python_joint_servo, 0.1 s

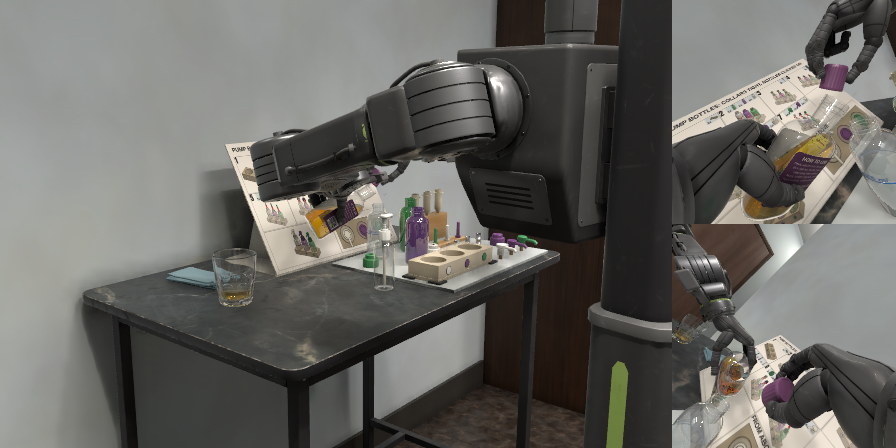R joints 64 45 -59 59 142 -52 -79, 666 -224 188, 32 56 -77, 38 66 64, 27, tips 14 20 104, 20 59 105, 5 60 105, -8 36 47, -18 35 43. L joints 73 10 -89 74 15 -43 85, 665 -98 121, 37 -33 -87, -88 17 -44, 39, tips 12 -12 105, 18 -65 106, 4 -64 106, -11 -63 103, -23 -60 91. Torso joints 651. Base. Camera -483 828 397, 76 -62 -20, -63 -78 -1
right.servo_j([1.121, 0.783, -1.035, 1.025, 2.475, -0.916, -1.386])
right.gripper.move(0.027)
right.move_thumb(0.014, 0.020, 0.104)
right.move_index(0.020, 0.059, 0.105)
right.move_middle(0.005, 0.060, 0.105)
right.move_ring(-0.008, 0.036, 0.047)
right.move_little(-0.018, 0.035, 0.043)
left.servo_j([1.271, 0.180, -1.546, 1.286, 0.263, -0.743, 1.484])
left.gripper.move(0.039)
left.move_thumb(0.012, -0.012, 0.105)
left.move_index(0.018, -0.065, 0.106)
left.move_middle(0.004, -0.064, 0.106)
left.move_ring(-0.011, -0.063, 0.103)
left.move_little(-0.023, -0.060, 0.091)
torso.move(0.651)
base.move(0.000, 0.000, 0.000)

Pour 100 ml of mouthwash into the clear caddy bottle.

right.servo_j([1.121, 0.785, -1.036, 1.032, 2.474, -0.910, -1.382])
right.gripper.move(0.012)
right.move_thumb(0.014, 0.031, 0.101)
right.move_index(0.019, 0.054, 0.104)
right.move_middle(0.005, 0.055, 0.103)
right.move_ring(-0.009, 0.035, 0.047)
right.move_little(-0.017, 0.034, 0.043)
left.servo_j([1.271, 0.182, -1.546, 1.289, 0.261, -0.744, 1.486])
left.gripper.move(0.023)
left.move_thumb(0.018, -0.063, 0.080)
left.move_index(0.017, -0.038, 0.098)
left.move_middle(0.004, -0.050, 0.102)
left.move_ring(-0.010, -0.057, 0.102)
left.move_little(-0.023, -0.058, 0.091)
